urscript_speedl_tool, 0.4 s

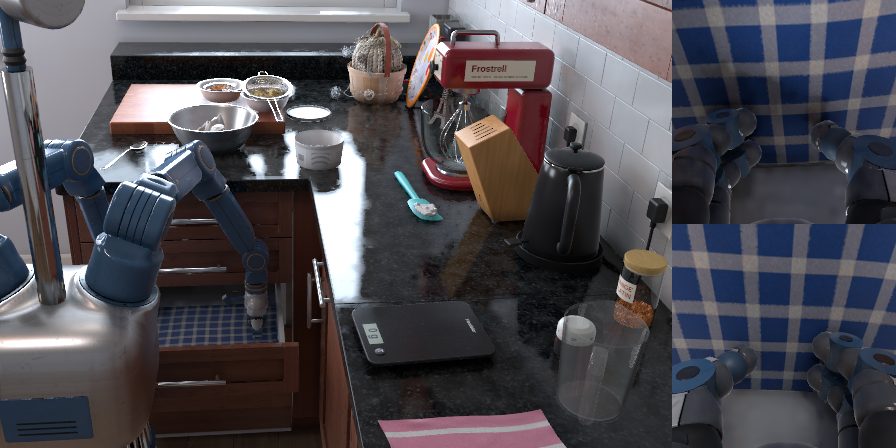R -183 1157 1732, 0 100 0, -11 0 99, 40, tips 0 -32 116, 16 31 117, -15 31 117. L -536 1158 1691, 0 100 0, 11 0 -99, 40, tips 0 32 115, 15 -30 117, -15 -30 117. Camera 1664, 1 44 90, 100 -3 0

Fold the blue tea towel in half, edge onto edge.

speedl(in_tool([-0.001, 0.001, 0.027, 0.00, 0.00, 0.00]), a=5) # right
rq_move(164) # right
set_thumb([0.000, 0.000, 0.000]) # right
set_index([0.000, 0.000, 0.000]) # right
set_middle([0.000, 0.000, 0.000]) # right
speedl(in_tool([0.001, 0.000, 0.025, 0.00, 0.00, 0.00]), a=5) # left
rq_move(165) # left
set_thumb([0.000, 0.000, 0.000]) # left
set_index([0.000, 0.000, 0.000]) # left
set_middle([0.000, 0.000, 0.000]) # left
